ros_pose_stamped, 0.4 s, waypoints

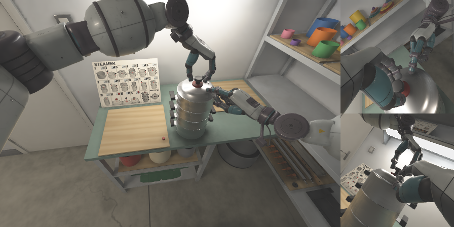R 587 -278 271, 63 37 -68, 59 34 73, 0, tips 44 96 117, 39 136 150, 7 50 81. L 679 -202 357, -1 1 -100, 8 100 1, 38, tips 21 -28 153, 35 -86 155, 9 -86 155. Base. Head -8 47. Camera 183 -10 682, 68 -10 -73, -14 -99 0
right_pose: {position: {x: 0.5869, y: -0.2781, z: 0.2707}, orientation: {x: 0.459, y: 0.794, z: 0.345, w: 0.196}}
right_gripper: {position: 0.0000}
right_thumb: {thumb_x: 0.0442, thumb_y: 0.0957, thumb_z: 0.1170}
right_index: {index_x: 0.0393, index_y: 0.1360, index_z: 0.1496}
right_middle: {middle_x: 0.0072, middle_y: 0.0500, middle_z: 0.0806}
left_pose: {position: {x: 0.6792, y: -0.2025, z: 0.3570}, orientation: {x: -0.039, y: -0.999, z: -0.006, w: 0.005}}
left_gripper: {position: 0.0382}
left_thumb: {thumb_x: 0.0215, thumb_y: -0.0275, thumb_z: 0.1534}
left_index: {index_x: 0.0347, index_y: -0.0864, index_z: 0.1550}
left_middle: {middle_x: 0.0092, middle_y: -0.0859, middle_z: 0.1548}
base: {forward: 0.0000, left: 0.0000, turn_left: 0.000}
head: {pan: -0.139, tilt: 0.821}

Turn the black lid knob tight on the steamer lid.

right_pose: {position: {x: 0.5874, y: -0.2809, z: 0.2632}, orientation: {x: 0.459, y: 0.801, z: 0.333, w: 0.191}}
right_thumb: {thumb_x: 0.0442, thumb_y: 0.0961, thumb_z: 0.1174}
right_index: {index_x: 0.0376, index_y: 0.1194, index_z: 0.1544}
right_middle: {middle_x: 0.0072, middle_y: 0.0500, middle_z: 0.0805}
left_pose: {position: {x: 0.6801, y: -0.2027, z: 0.3565}, orientation: {x: 0.259, y: -0.966, z: 0.002, w: 0.002}}
left_gripper: {position: 0.0370}
left_thumb: {thumb_x: 0.0216, thumb_y: -0.0295, thumb_z: 0.1534}
left_index: {index_x: 0.0337, index_y: -0.0874, index_z: 0.1550}
left_middle: {middle_x: 0.0092, middle_y: -0.0873, middle_z: 0.1548}
base: {forward: -0.0004, left: 0.0001, turn_left: 0.000}
